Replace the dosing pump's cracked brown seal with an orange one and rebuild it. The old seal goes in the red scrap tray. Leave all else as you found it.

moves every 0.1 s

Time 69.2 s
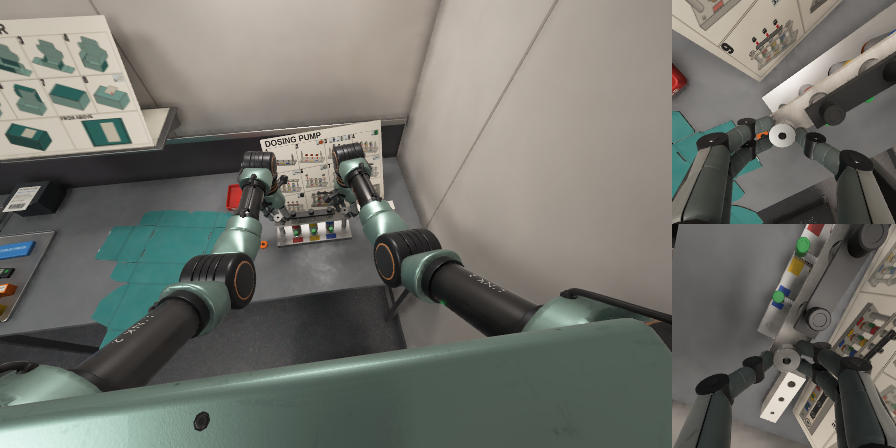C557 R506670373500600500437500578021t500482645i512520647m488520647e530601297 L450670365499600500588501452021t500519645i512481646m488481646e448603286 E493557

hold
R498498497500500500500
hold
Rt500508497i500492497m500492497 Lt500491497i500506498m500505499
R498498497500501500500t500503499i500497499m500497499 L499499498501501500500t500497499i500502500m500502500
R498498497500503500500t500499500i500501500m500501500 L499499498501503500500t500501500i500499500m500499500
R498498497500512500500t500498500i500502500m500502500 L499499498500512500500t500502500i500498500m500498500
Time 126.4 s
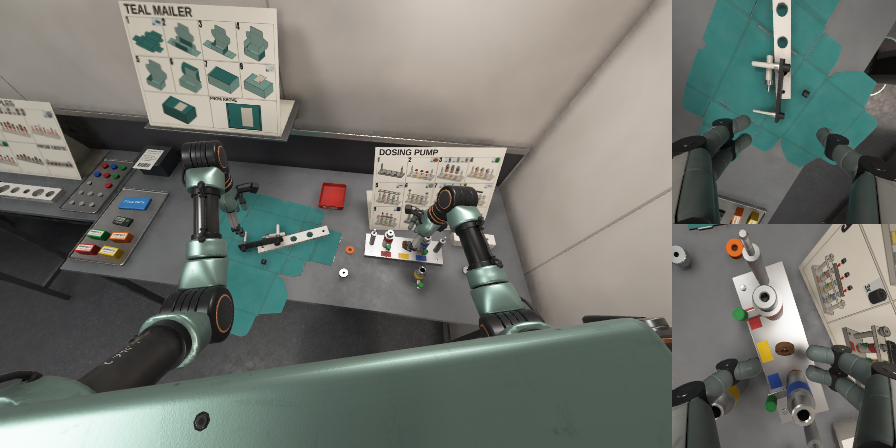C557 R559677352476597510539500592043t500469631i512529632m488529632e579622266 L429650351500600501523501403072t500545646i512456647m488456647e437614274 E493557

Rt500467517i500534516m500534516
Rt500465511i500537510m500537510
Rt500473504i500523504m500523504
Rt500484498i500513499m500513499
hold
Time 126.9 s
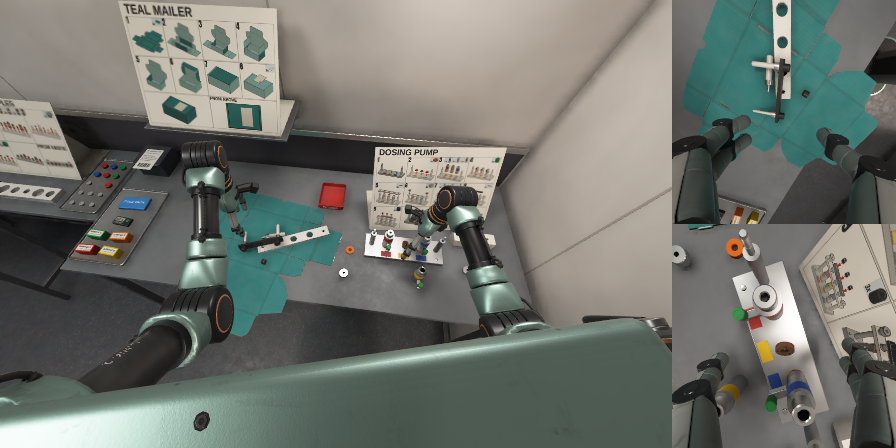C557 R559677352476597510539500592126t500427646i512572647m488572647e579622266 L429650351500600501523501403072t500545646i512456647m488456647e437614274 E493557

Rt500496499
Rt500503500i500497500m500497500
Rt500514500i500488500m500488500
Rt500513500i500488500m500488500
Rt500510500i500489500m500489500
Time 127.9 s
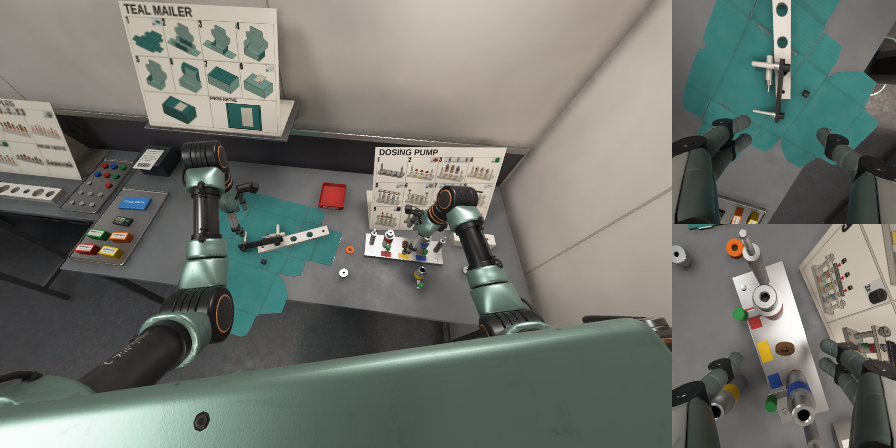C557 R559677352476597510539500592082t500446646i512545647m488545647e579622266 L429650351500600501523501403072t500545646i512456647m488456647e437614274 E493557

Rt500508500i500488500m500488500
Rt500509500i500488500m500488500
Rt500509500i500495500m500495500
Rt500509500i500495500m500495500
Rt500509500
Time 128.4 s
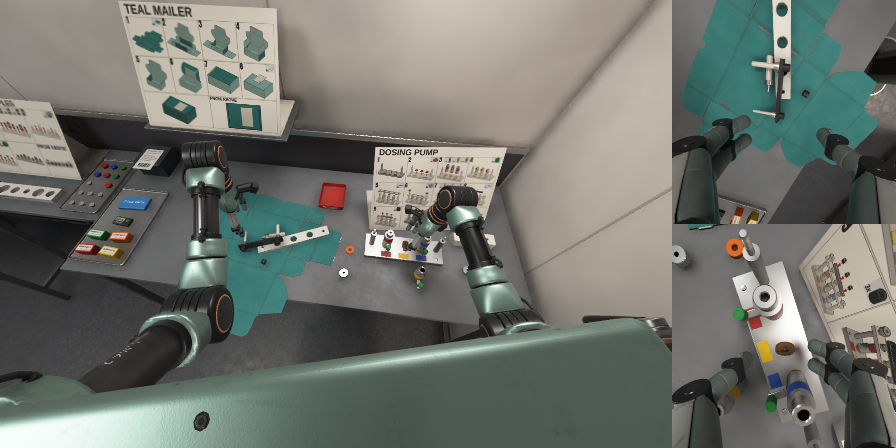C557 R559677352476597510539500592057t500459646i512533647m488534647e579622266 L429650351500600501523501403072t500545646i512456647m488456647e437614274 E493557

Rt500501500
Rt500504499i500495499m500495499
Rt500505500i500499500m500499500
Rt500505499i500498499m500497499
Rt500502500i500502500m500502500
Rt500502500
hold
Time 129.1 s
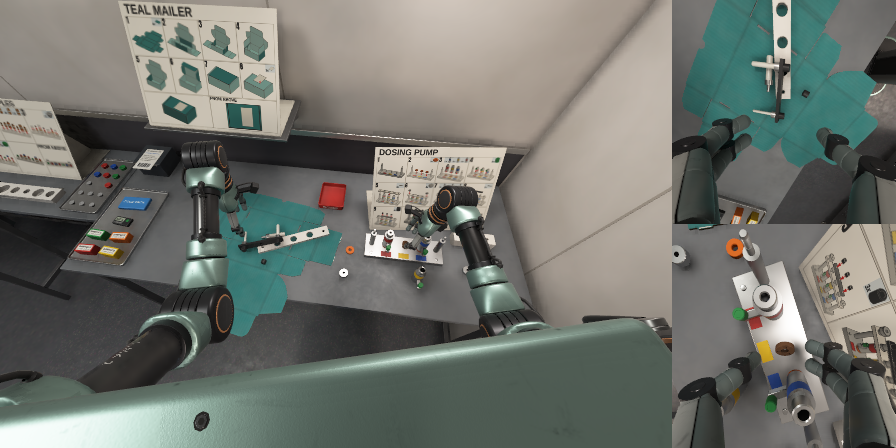C557 R559677352476597510539500592047t500467645i512531646m488531646e579622266 L429650351500600501523501403072t500545646i512456647m488456647e437614274 E493557

Rt500501500
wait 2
R500501499t500504500i500498500m500497500
R500503499t500501500i500499500m500499500
R499504499t500503500i500497500m500497500
R499505499t500499500i500500501m500500501
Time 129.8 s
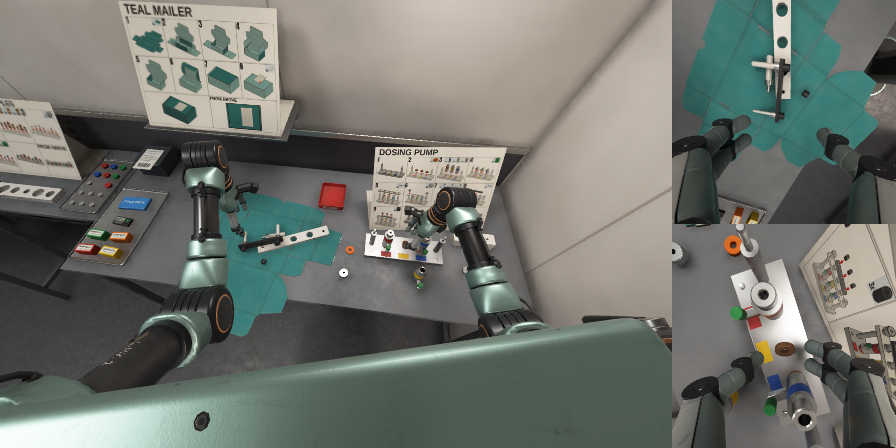C557 R559678352476597510539500592043t500469645i512530646m488530646e579622266 L429650351500600501523501403072t500545646i512456647m488456647e437614274 E493557

R500505499i500500501m500501500
R500505498i500501500m500501500
R500504498
R500504499
R500504499
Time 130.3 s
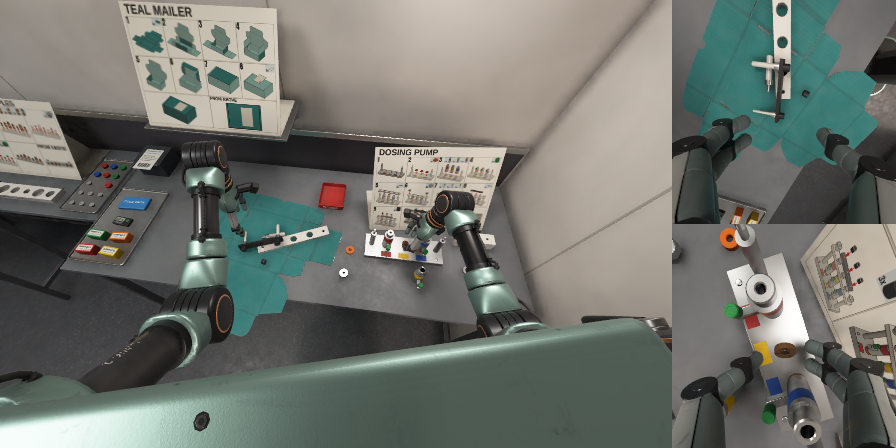C557 R559682352476597510539500592045t500468645i512530647m488531647e578622266 L429650351500600501523501403072t500545646i512456647m488456647e437614274 E493557

R499504499
R499505499
R500504500
R500504500
R500504499
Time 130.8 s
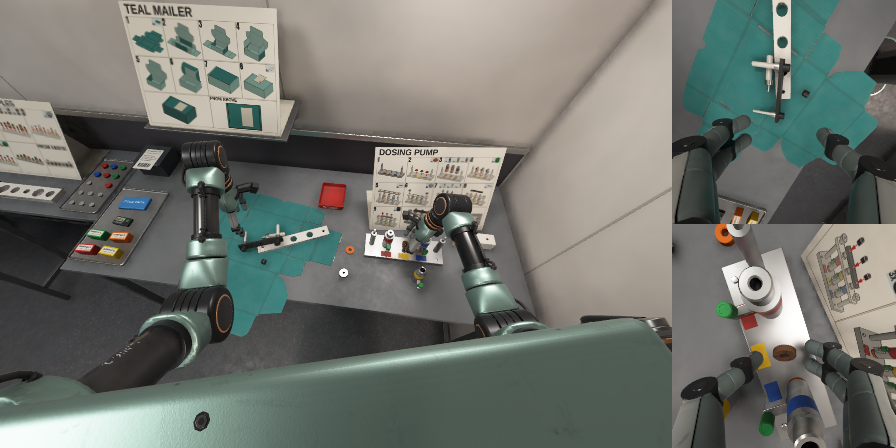C557 R559685352476597510539500592045t500468645i512531647m488531647e577622266 L429650351500600501523501403072t500545646i512456647m488456647e437614274 E493557

R500504499
R500504499
R500504499
R499504499
R499504499
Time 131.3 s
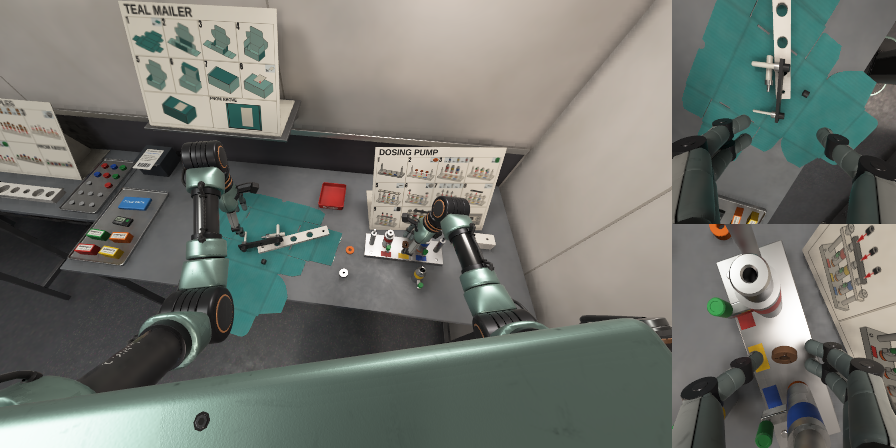C557 R559688352476597510539500592045t500468645i512531647m488531647e576622266 L429650351500600501523501403072t500545646i512456647m488456647e437614274 E493557

R499504499
R499504499
R500502499
R500501499
hold
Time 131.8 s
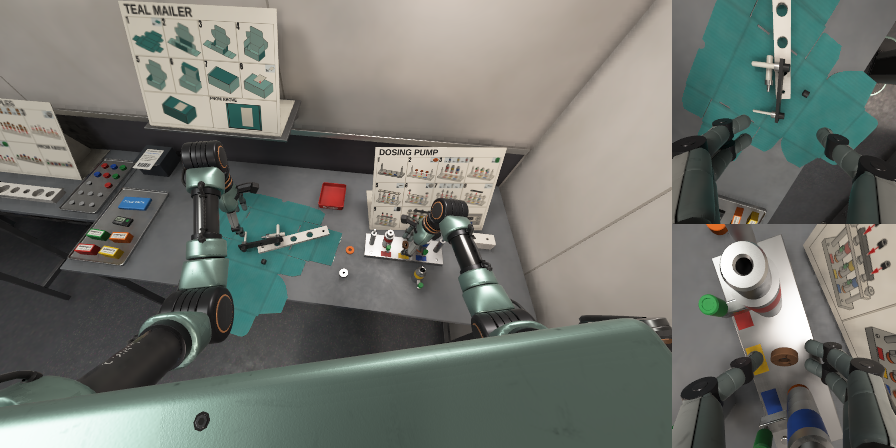C557 R559690352476597510539500592045t500468645i512531647m488531647e576622266 L429650351500600501523501403072t500545646i512456647m488456647e437614274 E493557

hold
Rt500501500i500499500m500499500
R500500498t500505500i500495500m500495500
R501501498500500501500
R501501498t500505500i500495500m500495500
Rt500505500i500495500m500495500
Rt500505500i500495500m500495500
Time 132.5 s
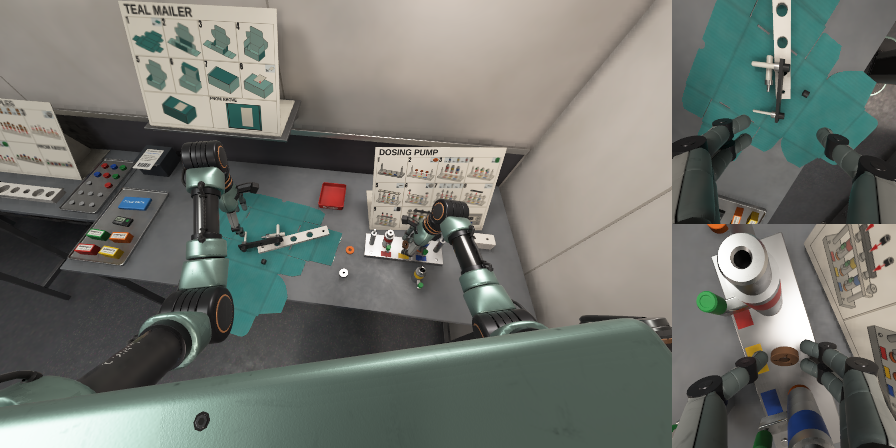C557 R559690352475596510539500592033t500474645i512525647m488525647e576622266 L429650351500600501523501403072t500545646i512456647m488456647e437614274 E493557

Rt500505500i500495500m500495500
Rt500505500i500495500m500495500
Rt500505500i500495500m500495500
Rt500499500i500499500m500495500
Rt500499500m500495500
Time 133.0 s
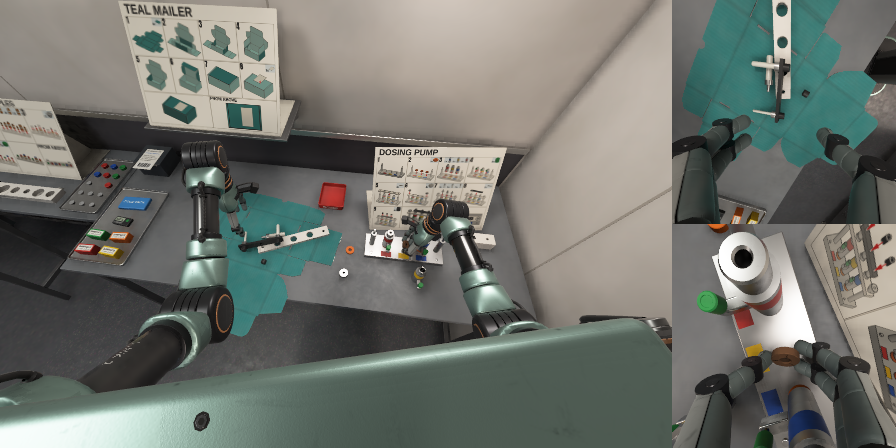C557 R559690351475596510539500592022t500480646i512519647m488518647e576622266 L429650351500600501523501403072t500545646i512456647m488456647e437614274 E493557

Ri500501500m500498500
Rt500505499i500497499m500498499
Rt500508498i500495499m500498499
Rt500507498
Ri500496499m500496498
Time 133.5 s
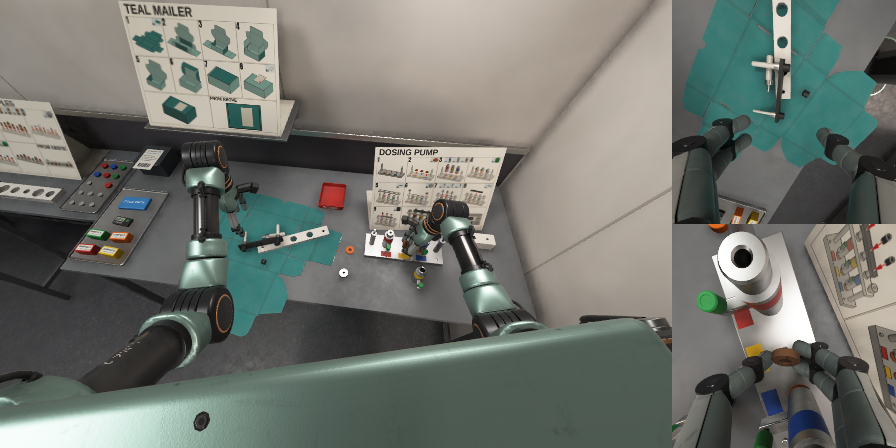C557 R559690351475596510539500592019t500481645i512517646m488517647e576622266 L429650351500600501523501403072t500545646i512456647m488456647e437614274 E493557

Rt500506498m500494498
Rt500507498i500496499
R500498499i500497499m500494498 L499499498
R499494499t500507498i500497499m500493498 L493499496
R499490498 L486500494500501500500
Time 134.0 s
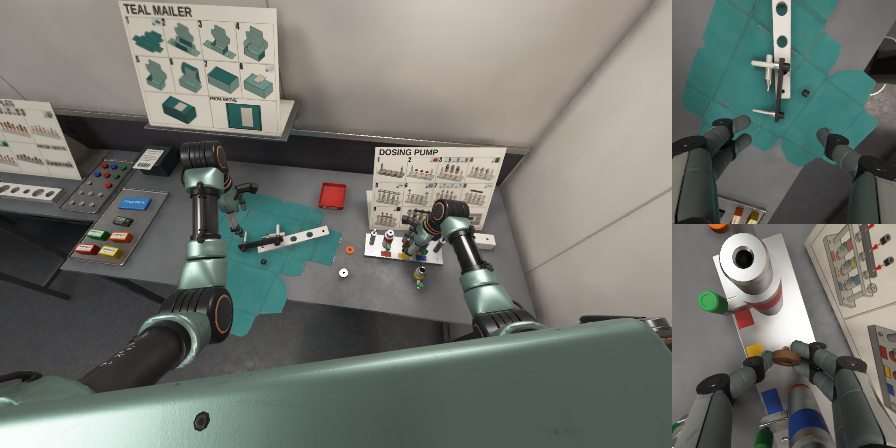C557 R559690351475596510539501592016t500482645i512515646m488516646e576622266 L428650350500600501523501403072t500545646i512456647m488456647e436614274 E493557

R499488498 L477501494500502500500
R499487498 L470501495500502500500
R499482499 L463501494500502500500
R499476498t500506498m500491497 L460501492500502499500
R499464497 L457501483500502499500
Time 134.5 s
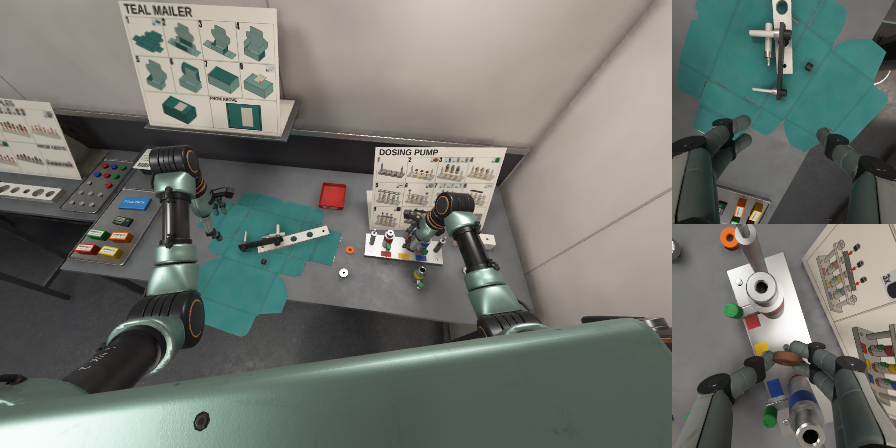C557 R559681351476596510539500592015t500483645i512514645m488516646e579622265 L411651347500600501519501402072t500545646i512456647m488456647e423614271 E493557

R498455492500498499500 L458500473500502500500
R501463477498494495500 L464500459500503500500
R503479460497490492500t500508498i500497500m500490497 L473500449
R503492449497488490500t500509497i500497499 L487501446500502500500
R502497445496487488500i500497499m500489496 L499502448500502500500
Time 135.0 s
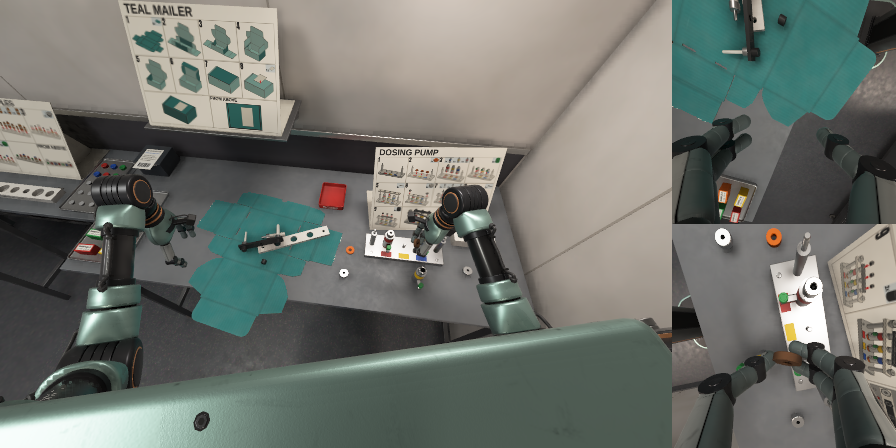C557 R560666336486599505526499597014t500484645i512513645m488516647e583623255 L395652325500600501515501401072t500545646i512456647m488456647e402617249 E493557

R502500452497489490500t500509497i500497499m500488496 L504502462500502500500
R502502461498491492500m500487496 L503503475
R501502474498493494500 L499502485499501499500
R500500485499495496500 L496501490
R501499492499498498500 L496500494
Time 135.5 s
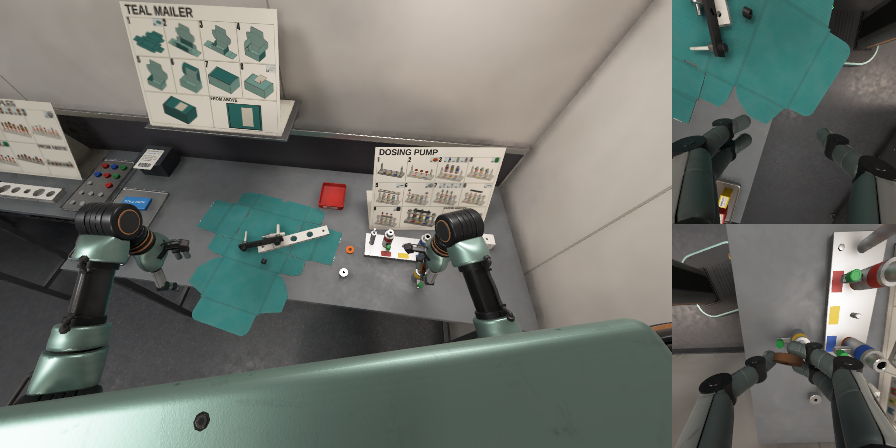C557 R561666318499600501510499599012t500484645i512511645m488516647e579625242 L395653312500600501513501401072t500545646i512456647m488456647e394615236 E493557

hold
Rt500506498i500502501m500489496
hold
hold
hold
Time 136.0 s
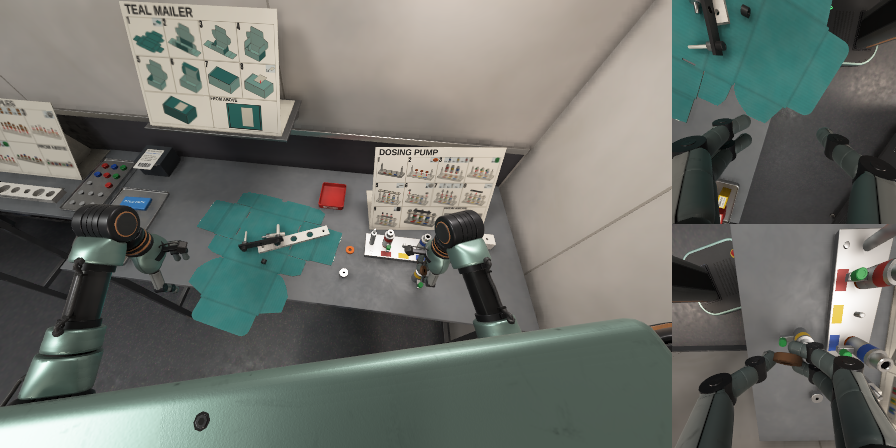C557 R561666317500600500510500599013t500484645i512512646m488516647e579625241 L394653312501600501513501401072t500545646i512456647m488456647e394614235 E493557

R500500499t500506498i500497499m500490496
L501500499
R501500499
hold
hold
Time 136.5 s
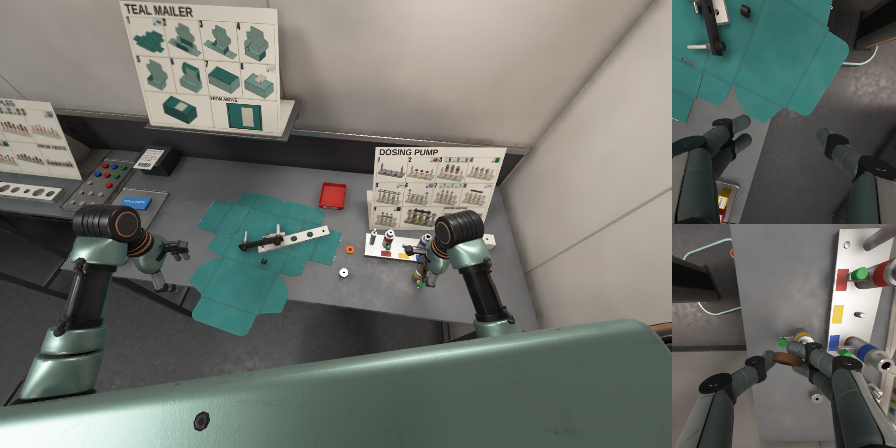C557 R561666317500600500510500599012t500484645i512511645m488516647e579625241 L394653312501600501513501401072t500545646i512456647m488456647e394614235 E493557

hold
B501503504
B505512516
B509525533
B513538548
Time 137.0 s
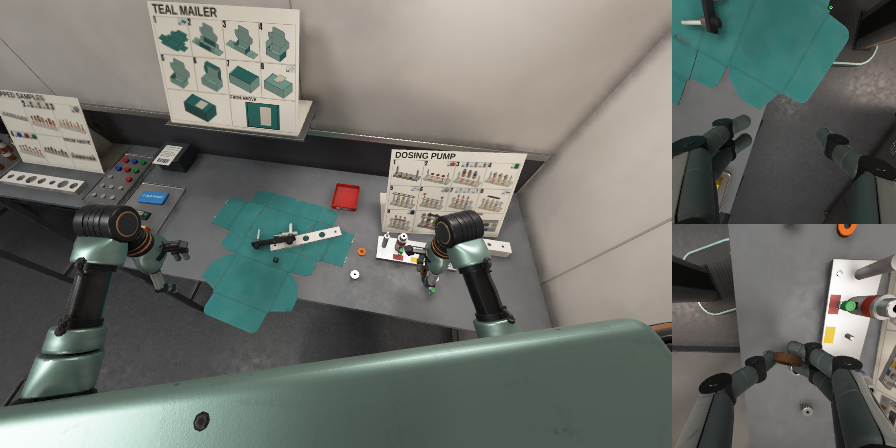C557 R559667317499600500510500599012t500484645i512511645m488516647e576625242 L393652312500600501513501401072t500545646i512456647m488456647e391615236 E493557

B515546558
B517551564
B517550565
B516547561
B512538550
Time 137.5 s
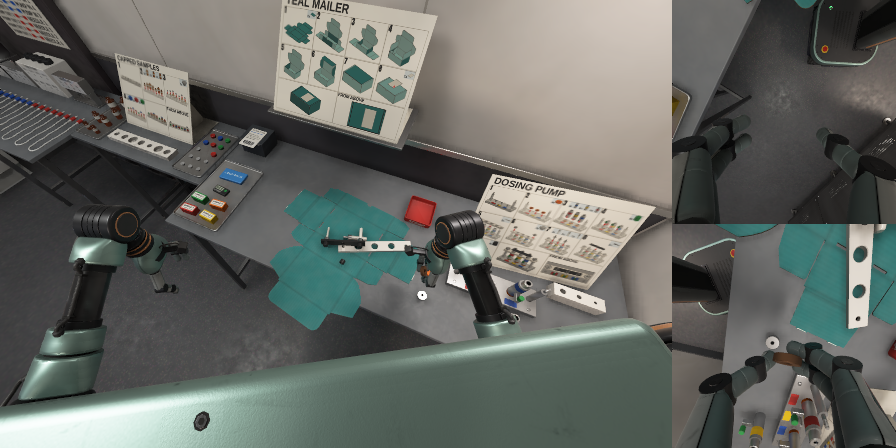C557 R562666316500600500510500599012t500484645i512511645m488516647e581625240 L395654311501600501513500401072t500545646i512456647m488456647e396614233 E493557

B509527536
B505514519
B505501505
B514488500
B527478500
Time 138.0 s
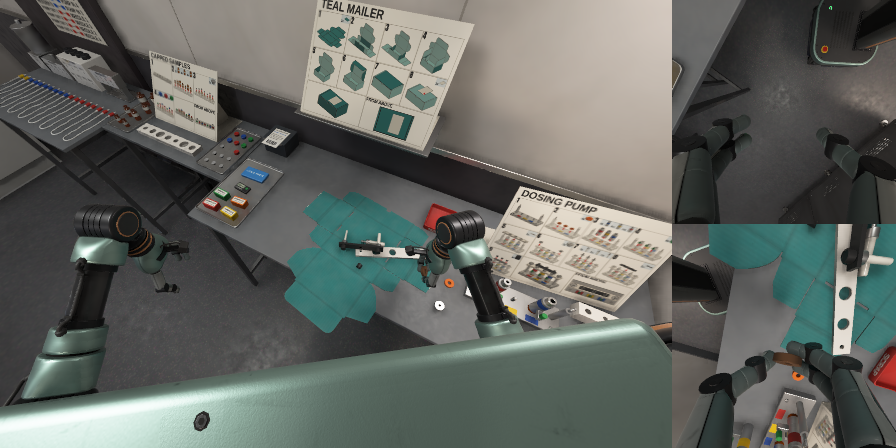C556 R562666318500600501510500599012t500484645i512511645m488516647e580625243 L396653313501600501513501401072t500545646i512456647m488456647e395615236 E493557

L503500506 B536473500
B539472500
B534476500
B523484500
hold
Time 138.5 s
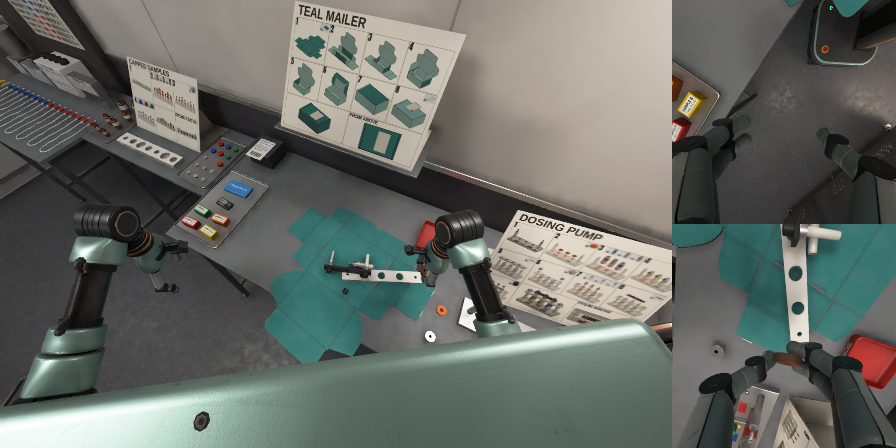C558 R560667315499600499510501599012t500484645i512511645m488516647e578625236 L394653310500600500513500401072t500545646i512456647m488456647e392614230 E493557

hold
hold
hold
hold
hold
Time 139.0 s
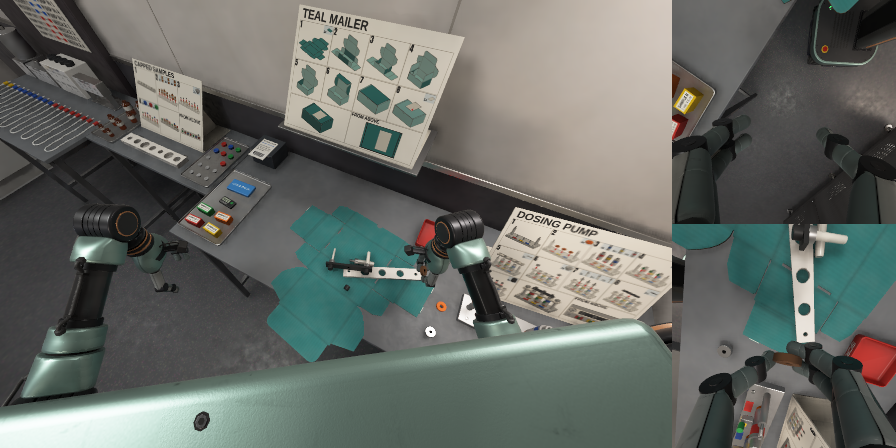C557 R561666318500600500510500599012t500484645i512511645m488516647e580625242 L395653312501600501513501401072t500545646i512456647m488456647e394615236 E493557

hold
hold
hold
hold
R504502506 L501498508
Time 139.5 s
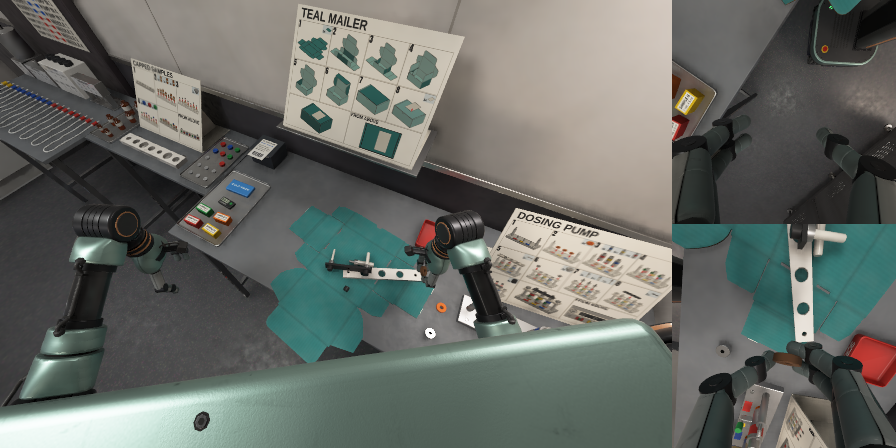C557 R561666318500600500510500599012t500484645i512511645m488516647e580625242 L395653312501600501513501401072t500545646i512456647m488456647e394614236 E493557

R510506516 L502498521500499500500
R517510526 L501497533500498500500
R521512532 L500495541500497501500
R523513535 L508495548500497501500
R525512537 L519496553
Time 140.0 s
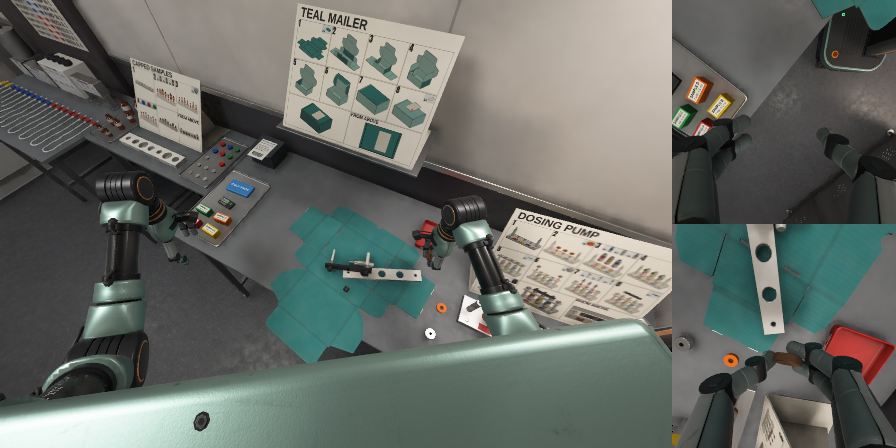C557 R571673333500600499510501599012t500484645i512511645m488516647e584623253 L397652333501600500517500401072t500545646i512456647m488456647e406616255 E493557

R525513538t500508497m500488496 L533497546501498501500
R525514539t500509497 L543496536501497501500
R525514537i500498499m500487495 L546496521501497501500
R524513535t500510496 L545496510
R518511529 L538497504501498500500
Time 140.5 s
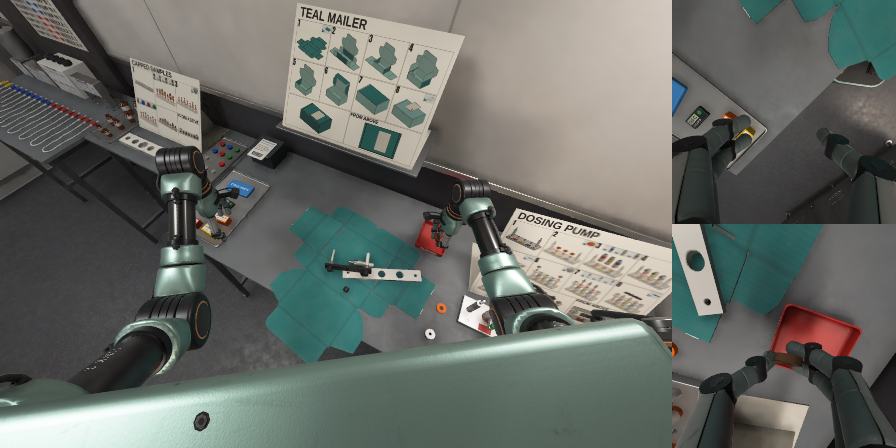C557 R584681354499600499510501599011t500485645i512510644m488516646e584618272 L419650347500600501521501402072t500545646i512456647m488456647e427615271 E493557

R512508522m500486495 L530497503501498500500
R507505515 L519497504500498500500
R504502510501500499500 L511497504
R502501506 L505498502
R500500503 L502499500
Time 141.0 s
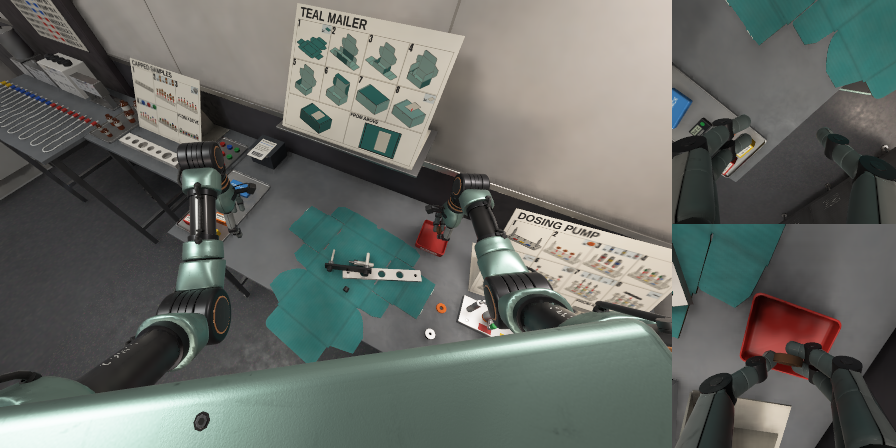C557 R587684361500600500510500599011t500485645i512510644m488516647e582614281 L427649350500600501523501403072t500545646i512456647m488456647e436614274 E493557

hold
hold
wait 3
L499500499
R499498499
hold
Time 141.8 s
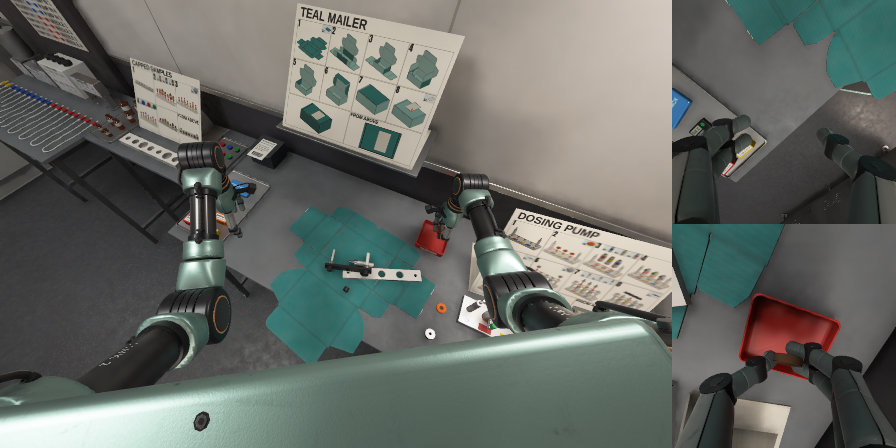C557 R587684361500600500510500599011t500485645i512510644m488516647e581614281 L427650350500600501523501403072t500545646i512456647m488456647e436614274 E493557

hold
hold
R497514500 L499499499
R496528502
R496525502
R498515501
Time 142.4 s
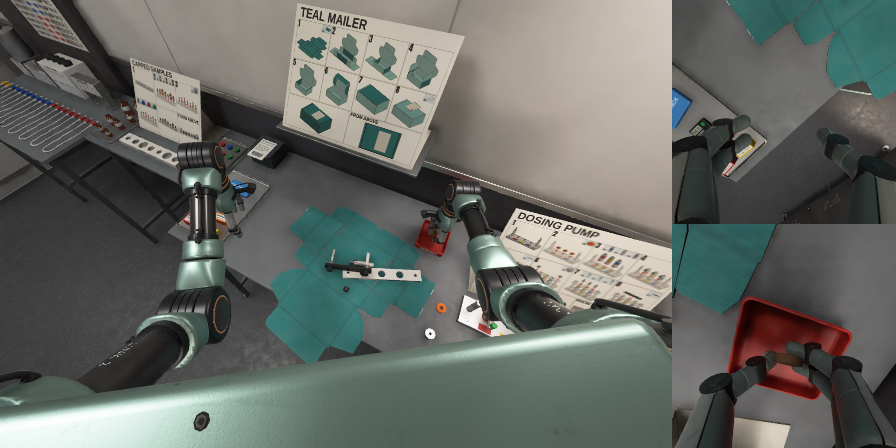C557 R586692362500600499510501599011t500485645i512510644m488516647e578613285 L427649350500600501523501403072t500545646i512456647m488456647e436614274 E493557

R499507499
hold
R500499498
hold
Ri500500501m500485494
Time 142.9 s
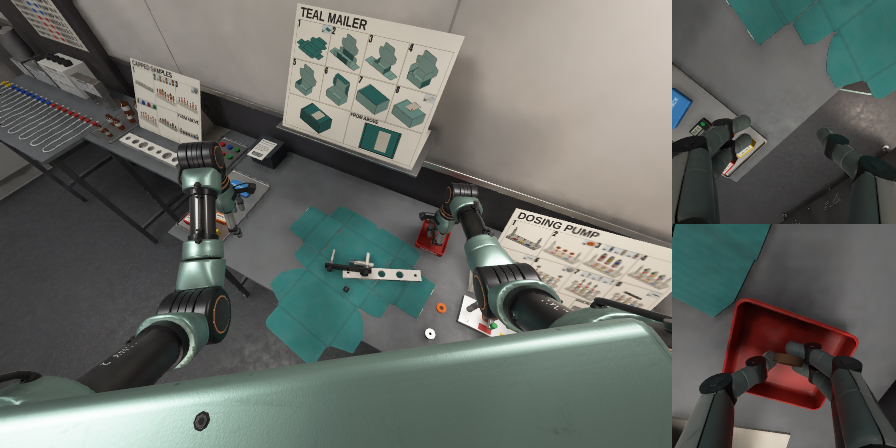C557 R586695362500600500510500599011t500485645i512510644m488516647e577613286 L427649350500600501523501403072t500545646i512456647m488456647e436614274 E493557

hold
R500499499t500506498m500489496
R500499499t500502499i500499499m500496499
R500500499t500499500i500500499m500501500
R500499499t500498500i500502499m500502500
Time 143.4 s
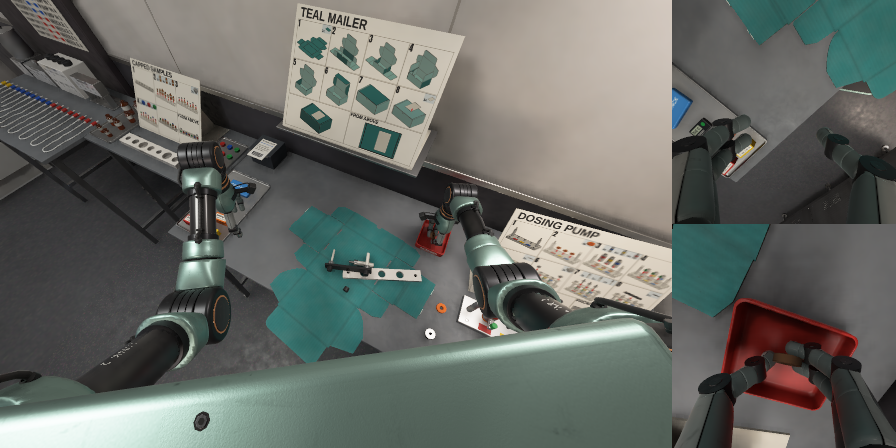C557 R586695362500600500510500599012t500484645i512510645m488516647e577613286 L427649350500600501523501403072t500545646i512456647m488456647e436614274 E493557

R500495499t500498500i500504500m500504500
R500480499t500496500i500505500m500504500
R497465497t500489500i500514502m500511500
R486461494i500514502m500509500
R474466491i500512502
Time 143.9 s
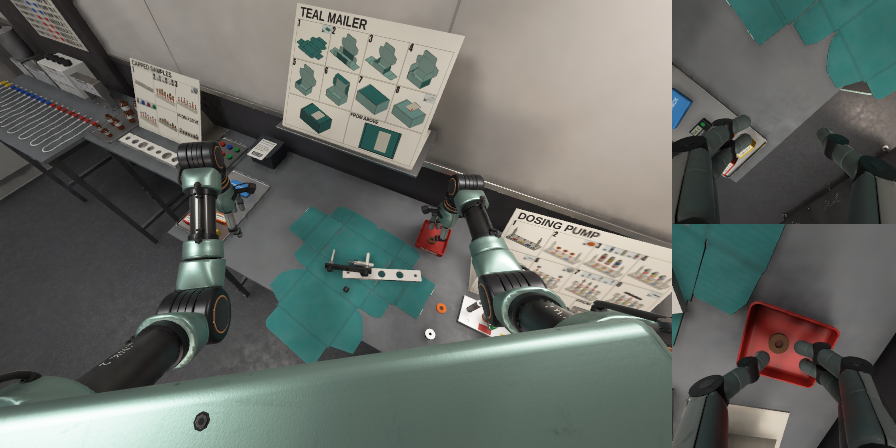C557 R584683361500600500510500599033t500474645i512522646m488526647e579615281 L427649350500600501523501403072t500545646i512456647m488456647e436614274 E493557

R462478487499500500500t500497500
R454491484
R451496482498500500500
R451496481i500501500
R451496481
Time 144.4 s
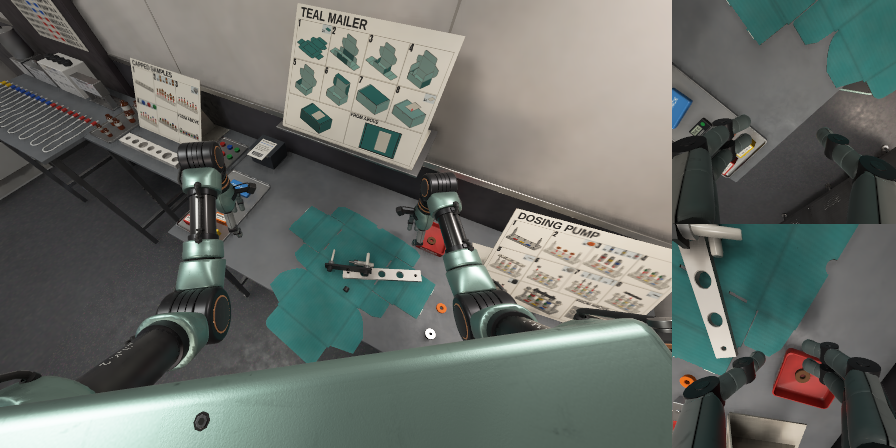C557 R560677353500600499510501599040t500471645i512528647m488528647e567622274 L427650350500600501523501403072t500545646i512456647m488456647e436614274 E493557

R453496483499500500500
R460496485
R469496487499500501500
R477497489
R484498492499500500500
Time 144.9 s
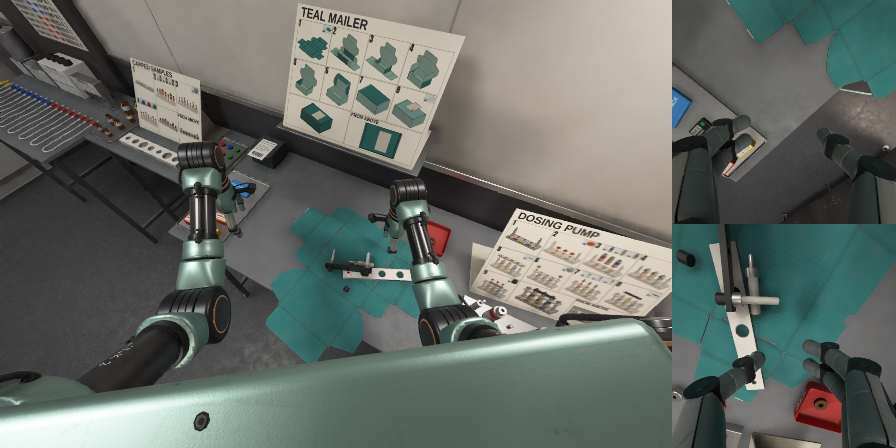C557 R541675346499600497511503599040t500471645i512528647m488528647e551624268 L427650350500600501523501403072t500545646i512456647m488456647e437614274 E493557

R492499495
hold
hold
R500499499
B499500499
B492497490
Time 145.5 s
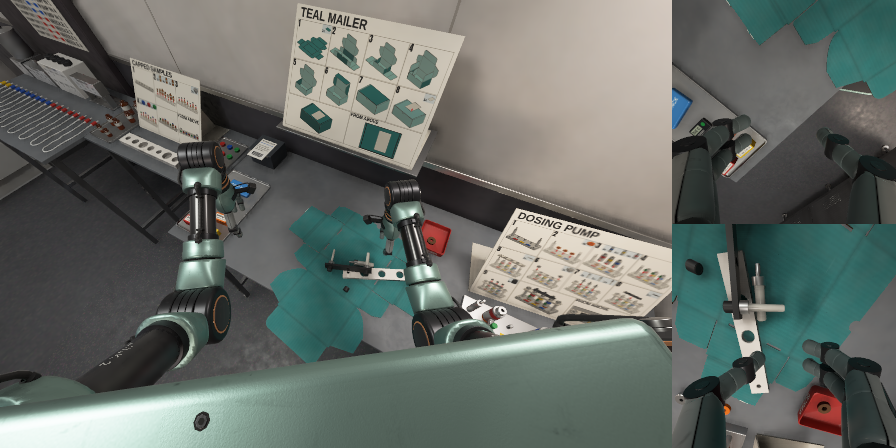C557 R538675345500600497511503599040t500471645i512528647m488528647e549624267 L427650350500600501523501403072t500545646i512456647m488456647e436614274 E493557

B478492473
B463487456
B453484446
B450483443
B454484446
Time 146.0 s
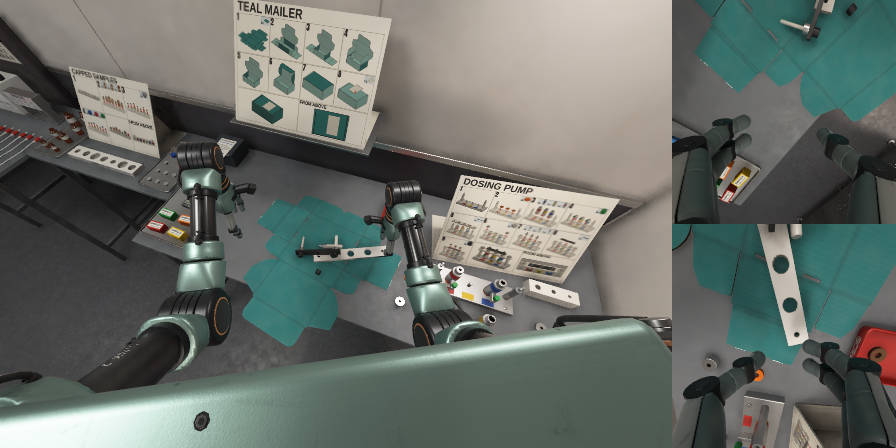C557 R538675344500600497511503599040t500471645i512528647m488528647e548624267 L427649349500600501523501403072t500545646i512456647m488456647e436614273 E493557

B463487455
B476492470
hold
hold
hold
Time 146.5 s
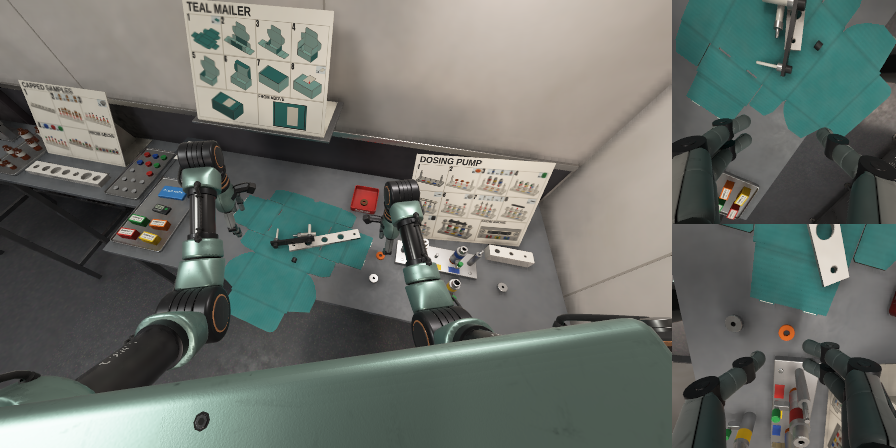C557 R538675346500600497511503599040t500471645i512528647m488528647e548624269 L427649351499600501523501403072t500545646i512456647m488456647e436614276 E493557

hold
L503496495501500500500
hold
hold
hold
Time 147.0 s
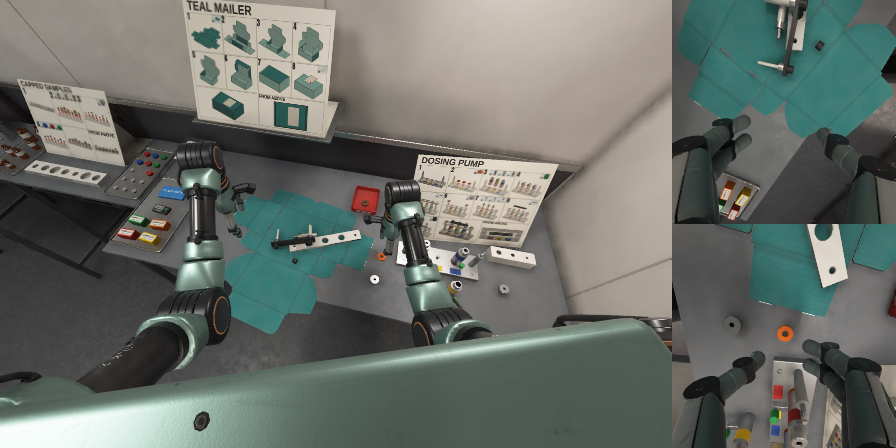C557 R538675345500600497511503599040t500471645i512528647m488528647e548624268 L427649350500600502523502403072t500545646i512456647m488456647e436614274 E493557

hold
hold
Rt500499500i500501500m500501500
Rt500491503i500509502m500509502
Rt500479505i500525504m500524504
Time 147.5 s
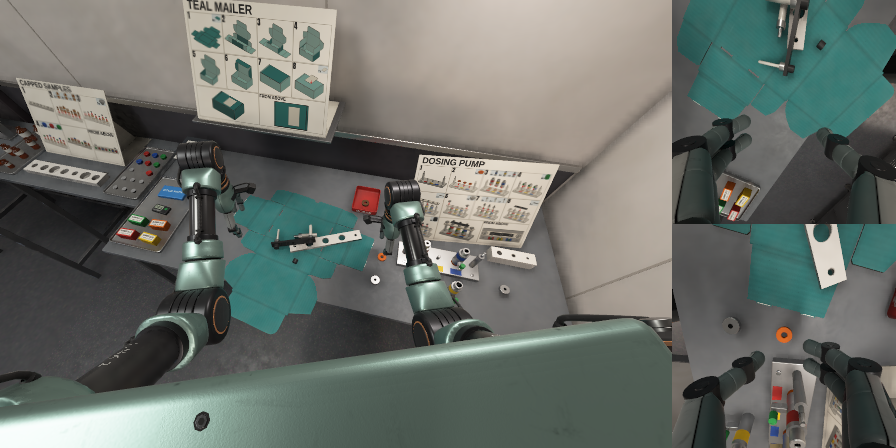C557 R538675345500600497511503599044t500469646i512530647m488530647e549624267 L427649350500600501523501403072t500545646i512456647m488456647e436614274 E493557

Rt500462502i500536502m500533502
Rt500464498i500534498m500532499
Ri500523496m500525496
Rt500489496
Ri500505498
